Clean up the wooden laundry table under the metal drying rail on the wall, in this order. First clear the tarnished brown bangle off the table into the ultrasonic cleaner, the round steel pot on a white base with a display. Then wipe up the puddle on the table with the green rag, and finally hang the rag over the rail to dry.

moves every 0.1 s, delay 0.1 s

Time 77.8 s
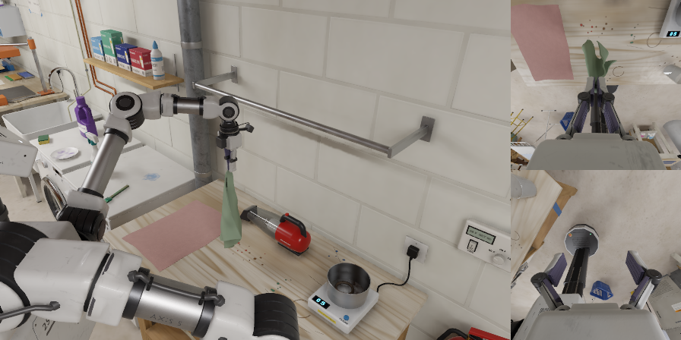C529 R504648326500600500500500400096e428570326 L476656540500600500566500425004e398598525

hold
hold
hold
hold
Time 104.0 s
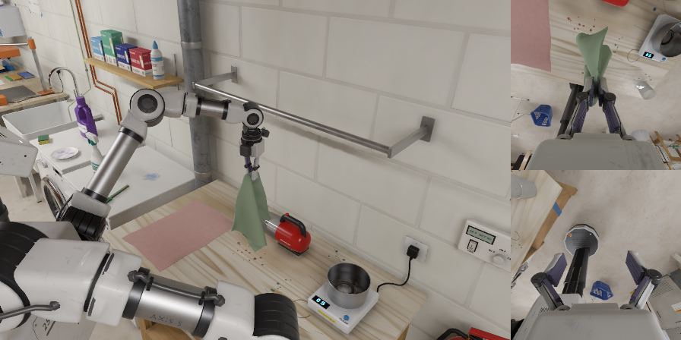C529 R504648326500600500500500400096e427570326 L495657528500600500585500447007e419590510

hold
hold
hold
hold
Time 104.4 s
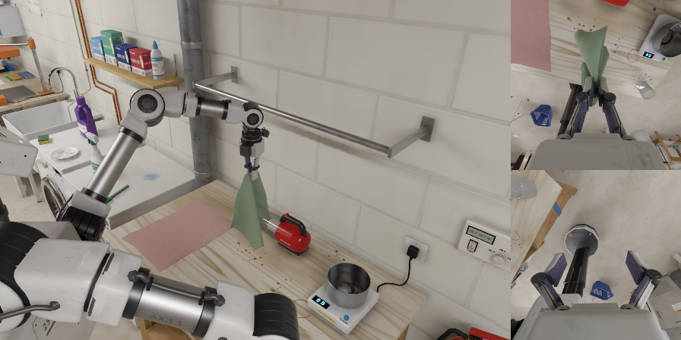C529 R504648326500600500500500400096e427570326 L495657528500600500585500447007e419590510

hold
hold
hold
hold
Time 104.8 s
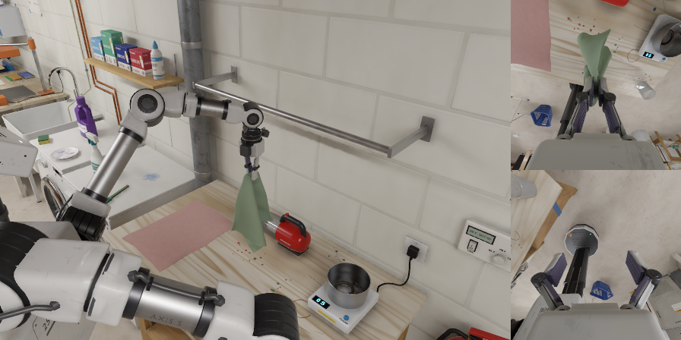C529 R504648326500600500500500400096e427570326 L495657528500600500585500447007e419590510

hold
hold
hold
L496486505501493498500
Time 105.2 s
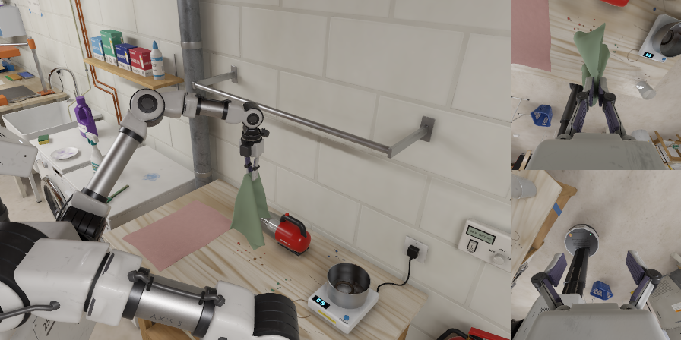C529 R504648326500600500500500400096e427570326 L495657528500600500585500447007e419590510

L493474512501485497500
L491466516501481497500
L491466517501480497500
L492466516502480497500
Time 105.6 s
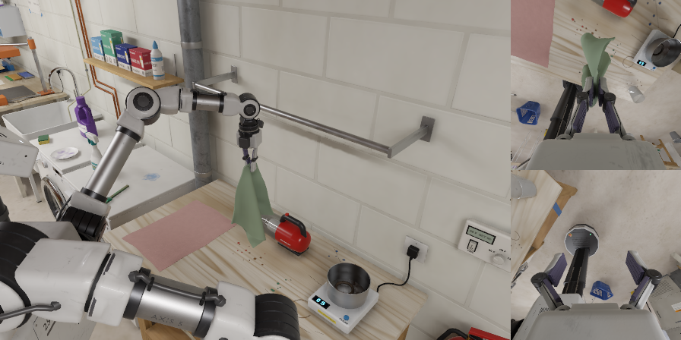C529 R503648326500600500500500400096e427570326 L493647533504600501594497465007e414588511

L493465516502479496500
L494464516503480495500
L494462516503481494500
L495460514504482493500
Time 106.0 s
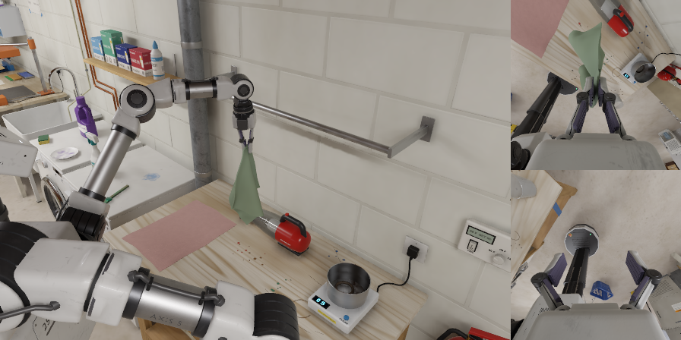C529 R504648326500600500500500400096e428570326 L491633541509599506599491493007e411586510

L497458513504482491500
L499456512506483489500
L501456511507485488500
L503455509508487487500
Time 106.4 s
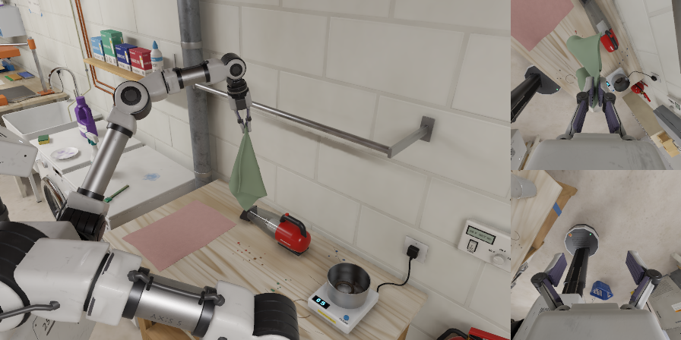C529 R503648326500600500500500400096e427570326 L491614547521596517595476518007e409582507

L504453508509489485500
L505454507509490484500
L505454506509491484500
L505453507510491484500
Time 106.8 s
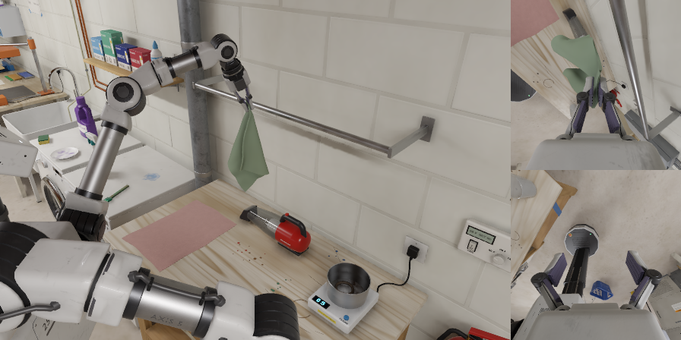C529 R504648326500600500500500400096e428570326 L493598550535589530586457527007e406578503

L506453507510492483500
L506452507509492482500
L506453506509493482500
L506453507510494481500
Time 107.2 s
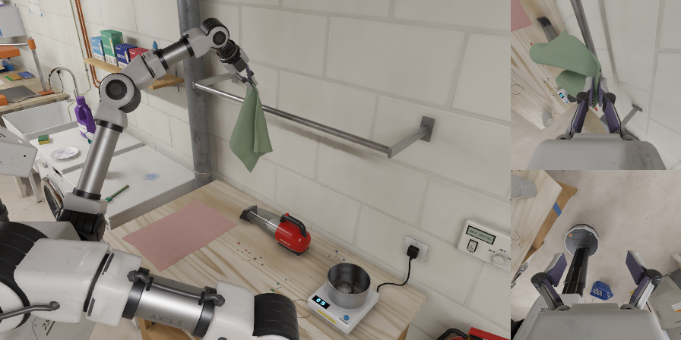C529 R504648326500600500500500400096e428570326 L496579554550574545570435529007e404574499

L507454507510495481500
L506453507509496481500
L506453507509496481500
L507455508510496481500
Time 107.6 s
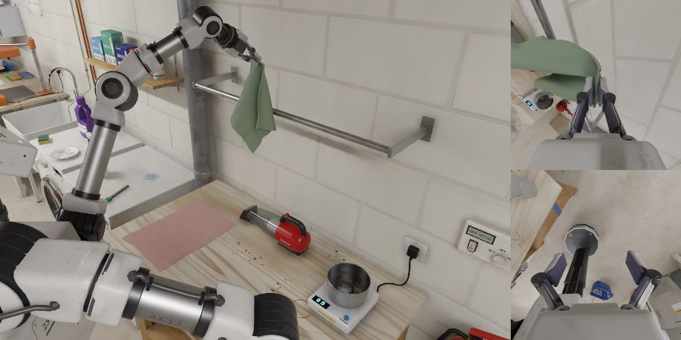C529 R504648326500600500500500400096e428570326 L499561557562554557550417524007e404573496

L509457509510497481500
L510460511511497481500
L512464512511498482500
L513468513511498482500
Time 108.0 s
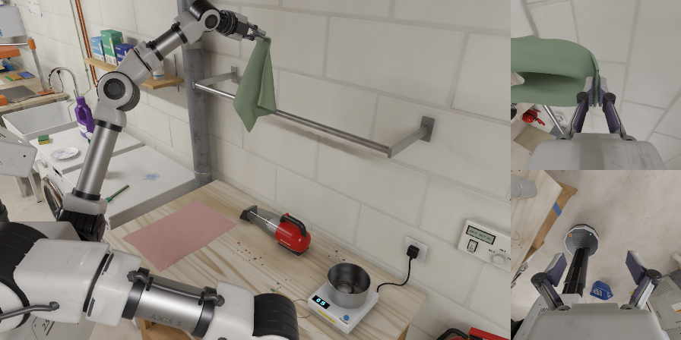C529 R504648326500600500500500400096e428570326 L504543562570525566523403512007e408573495

L514470515512499482500
L515473516512499482500
L517478518512500482500
L521492522511500484500
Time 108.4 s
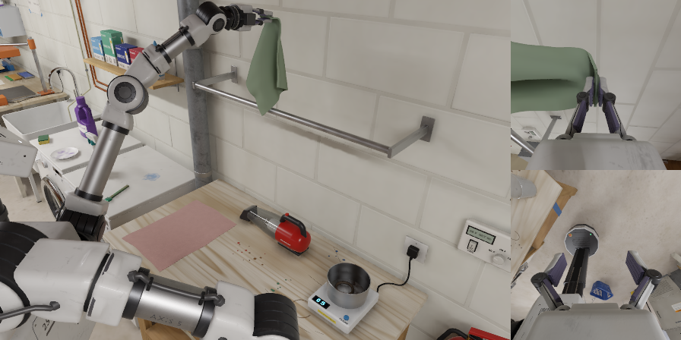C529 R504648326500600500500500400096e427570326 L509533568572501569502400499007e415577497

L524509526509500487500
L525528527
L522542524501500499500
L515551517496500505500
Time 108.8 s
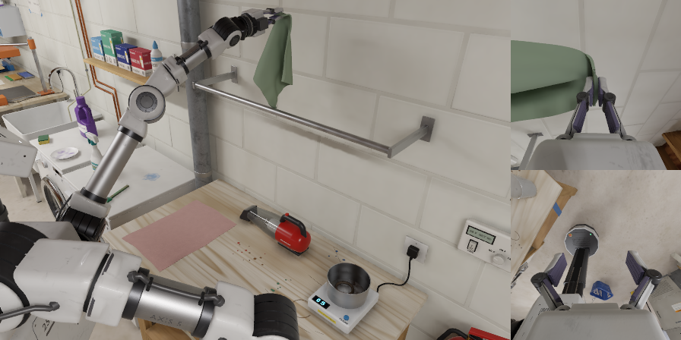C529 R504648326500600500500500400096e427570326 L521541580571485568489401490007e424587502

L508554509491500510500
L499549500488500513500
L494544494486500514500
L492540491486500515500
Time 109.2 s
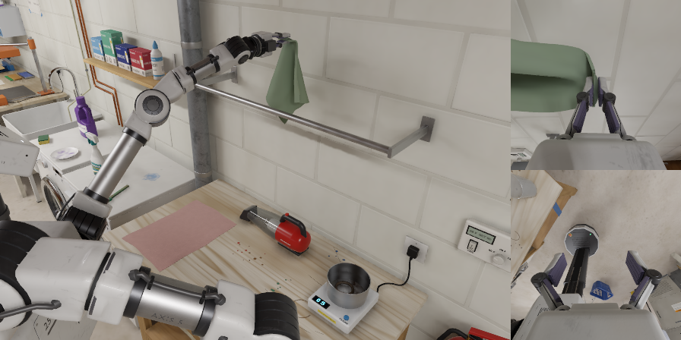C529 R503648326500600500500500400096e427570326 L523562583572506569504400505007e421587505

L492539490485500516500
L491537489485500516500
L489534487485500516500
L485530485485500515500
